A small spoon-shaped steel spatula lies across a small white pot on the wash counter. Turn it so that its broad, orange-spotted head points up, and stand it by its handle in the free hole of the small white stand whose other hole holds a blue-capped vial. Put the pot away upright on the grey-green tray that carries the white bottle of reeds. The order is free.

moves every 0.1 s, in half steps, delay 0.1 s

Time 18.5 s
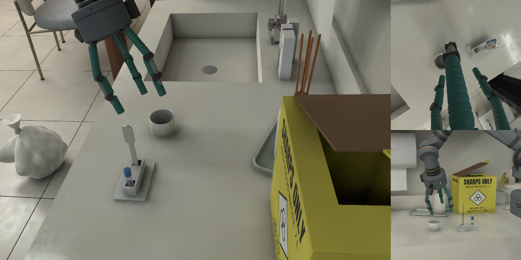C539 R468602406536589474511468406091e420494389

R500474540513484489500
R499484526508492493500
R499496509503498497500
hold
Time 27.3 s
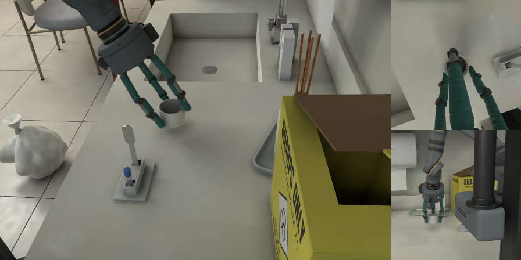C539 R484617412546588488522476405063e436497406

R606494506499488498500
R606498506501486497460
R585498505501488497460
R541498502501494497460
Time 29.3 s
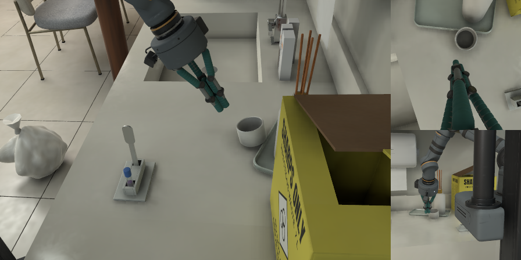C539 R509615413548588492531475408002e446505394

R503494497500496500540e488510479
R510484486501488502540e498490471
R516476475501482504540e509474465
R523476468500478506540e516470462
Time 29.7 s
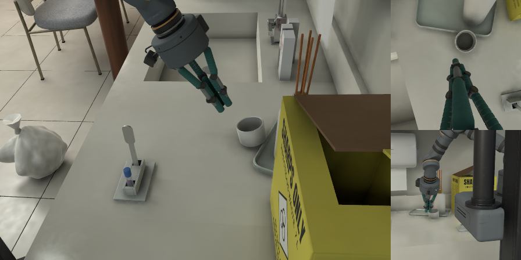C539 R511613411547588495536475410013e444506390

R527480469500474506540e524472466
R532486469500472506540
R532492469498474507540
R532498471498478505540
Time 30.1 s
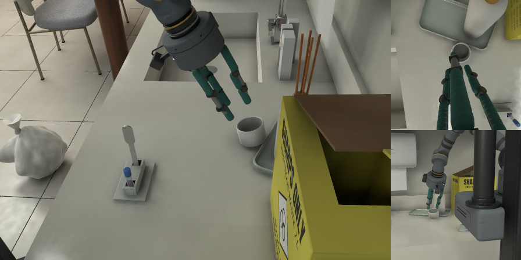C539 R516610404543590504554478419048e448500382

R528500477499484503536
R517500488500492500500
hold
hold
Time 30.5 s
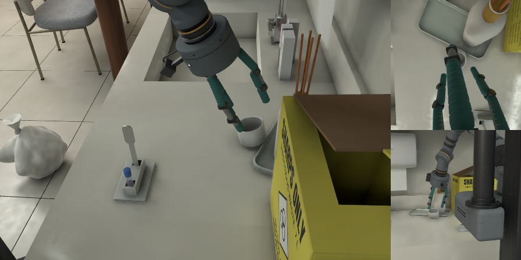C539 R520610400541591508562479424084e454498380

hold
R508520497
R511540496497500499500
R513548495
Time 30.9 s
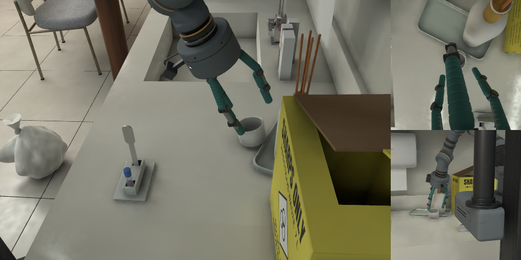C539 R521612400541591508562479424088e455499380

R513544500499500496491
R510534498
R508526499
R506514500
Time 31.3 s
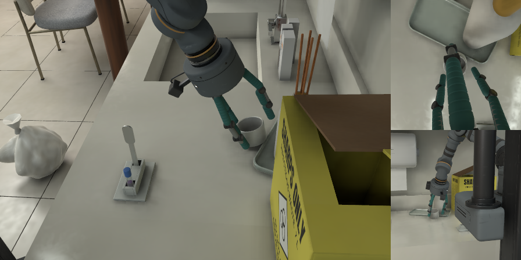C539 R524621399542590506561476424080e458508380

hold
hold
R499498498500500500460
R500500500500500500460
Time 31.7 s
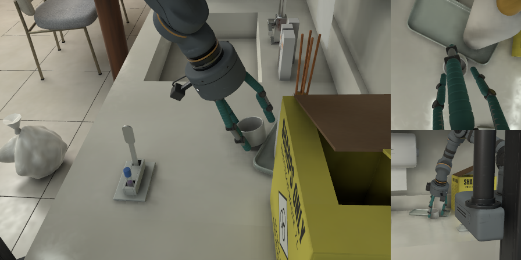C539 R524622399542590506561476425079e458510380

R500500500500500500460
R500500500500500500460
R500500500500500500460
R500500500500500500490
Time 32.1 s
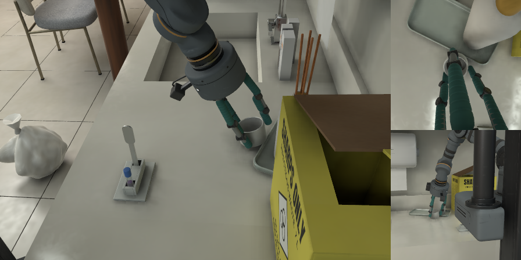C539 R524622399542590506561477425062e458510380

R500500500500500500490
R500500500500500500490
hold
hold
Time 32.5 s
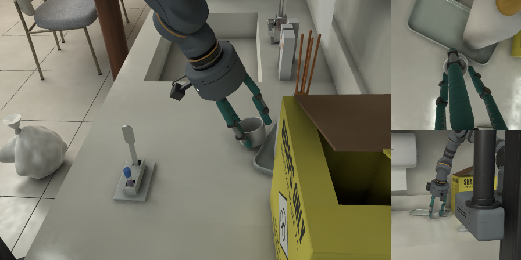C539 R524622399542590506561477425061e458510380

R506480506
R512460515502506499500
R521466524505518502500
R531484532508530505500
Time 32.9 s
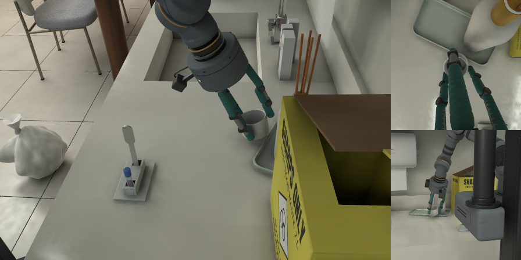C539 R526617401543590506559478422061e458506381

R536496529510536505500
R536500523512536504500
R535502515512536504500
R536502510512536504500
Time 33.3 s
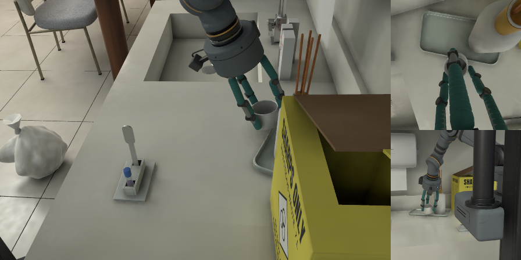C539 R533616407540592503537487408061e462509388

R539502509511536502500
R543504506511536502500
R548504504512534504500
R552504502510530503500
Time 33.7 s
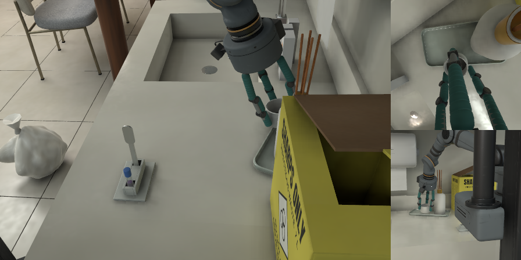C539 R541617408537593501511496401061e466516391

R551504501504520501500
R545504501
R528502501501500497500
R511500500
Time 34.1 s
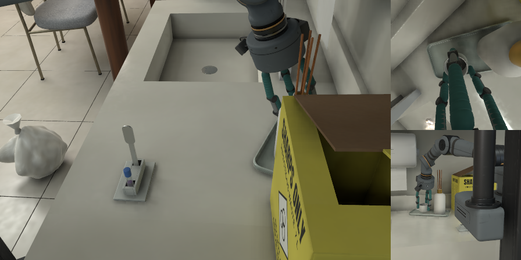C539 R551618409535594499499499400061e471528394

hold
hold
R501512502499500503500
R503524501500500506500
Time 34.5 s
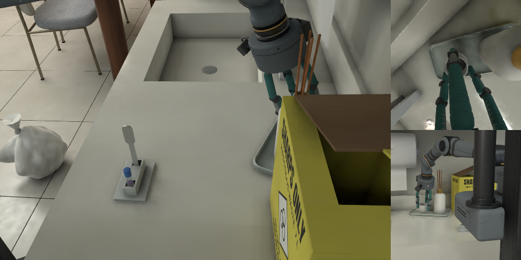C539 R552618409536593500500500400061e472529393

R502526499
R502518499
R500508500
R500506500
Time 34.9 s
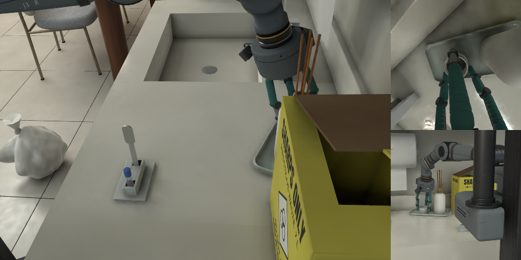C539 R552622409533594500500500400061e473536394

hold
hold
R500506500500500500515
hold
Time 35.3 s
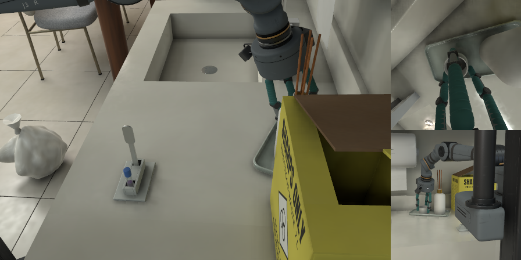C539 R552622409533594500500500400061e473536394

hold
hold
hold
hold
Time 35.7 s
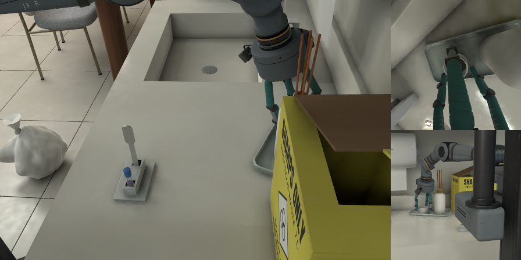C539 R552623409533594500500500400076e473536394

R498488501
R494468500
R476454504
R450452508
